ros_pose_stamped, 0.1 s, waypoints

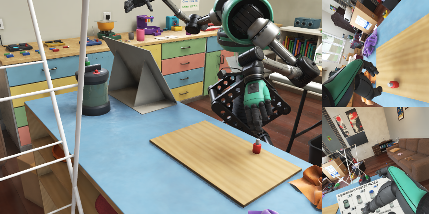R 520 -67 394, -14 85 -51, 97 22 12, 96, tips 15 -12 123, 21 106 124, 4 106 125, -13 107 122, -28 104 102. L 63 614 110, -35 12 -93, -31 -95 0, 37, tips 14 -21 124, 23 -72 126, 6 -73 125, -10 -40 66, -21 -39 59. Base. Camera 309 1463 526, 6 -92 -39, -100 -7 1
right_pose: {position: {x: 0.5197, y: -0.0673, z: 0.3937}, orientation: {x: -0.517, y: -0.698, z: -0.346, w: 0.355}}
right_gripper: {position: 0.0960}
right_thumb: {thumb_x: 0.0150, thumb_y: -0.0120, thumb_z: 0.1231}
right_index: {index_x: 0.0211, index_y: 0.1056, index_z: 0.1242}
right_middle: {middle_x: 0.0040, middle_y: 0.1062, middle_z: 0.1253}
right_ring: {ring_x: -0.0125, ring_y: 0.1067, ring_z: 0.1216}
right_little: {little_x: -0.0281, little_y: 0.1044, little_z: 0.1022}
left_pose: {position: {x: 0.0628, y: 0.6141, z: 0.1102}, orientation: {x: -0.969, y: 0.156, z: 0.187, w: 0.031}}
left_gripper: {position: 0.0367}
left_thumb: {thumb_x: 0.0144, thumb_y: -0.0209, thumb_z: 0.1242}
left_index: {index_x: 0.0233, index_y: -0.0722, index_z: 0.1257}
left_middle: {middle_x: 0.0062, middle_y: -0.0729, middle_z: 0.1254}
left_ring: {ring_x: -0.0097, ring_y: -0.0401, ring_z: 0.0658}
left_little: {little_x: -0.0214, little_y: -0.0390, little_z: 0.0594}
base: {forward: 0.0000, left: 0.0000, turn_left: 0.000}

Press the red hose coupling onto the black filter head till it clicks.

right_pose: {position: {x: 0.5196, y: -0.0672, z: 0.3938}, orientation: {x: -0.518, y: -0.697, z: -0.346, w: 0.355}}
left_pose: {position: {x: 0.0560, y: 0.6150, z: 0.1098}, orientation: {x: -0.970, y: 0.152, z: 0.190, w: 0.030}}
left_gripper: {position: 0.0369}
left_thumb: {thumb_x: 0.0145, thumb_y: -0.0209, thumb_z: 0.1242}
left_index: {index_x: 0.0233, index_y: -0.0723, index_z: 0.1257}
left_middle: {middle_x: 0.0063, middle_y: -0.0736, middle_z: 0.1250}
left_ring: {ring_x: -0.0097, ring_y: -0.0399, ring_z: 0.0663}
left_little: {little_x: -0.0209, little_y: -0.0391, little_z: 0.0589}
base: {forward: -0.0002, left: 0.0000, turn_left: 0.000}
